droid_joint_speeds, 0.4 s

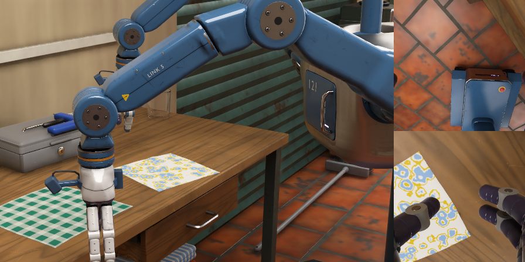R joints 148 28 97 -35 -49 92, 545 -387 107, 5 -6 -100, 9 -99 6, 40, tips 0 -29 145, 12 28 147, -12 28 147. L joints 125 0 66 0 -58 90, 659 225 70, 0 0 -100, 0 -100 0, 126, tips 0 75 145, 12 -74 147, -12 -74 147. Torso joints 616. Camera 717 1200 567, -21 -93 -29, -98 22 1

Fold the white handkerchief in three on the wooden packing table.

[-0.01, 0.04, 0.42, -0.18, 0.28, -0.50, 0.68, 0.000, 0.000, 0.000, 0.000, 0.000, 0.000, 0.000, 0.000, 0.000, 0.01, 0.00, 0.01, 0.00, 0.01, 0.00, 0.00, 0.000, 0.000, 0.000, 0.000, 0.000, 0.000, 0.000, 0.000, 0.000, 0.000]
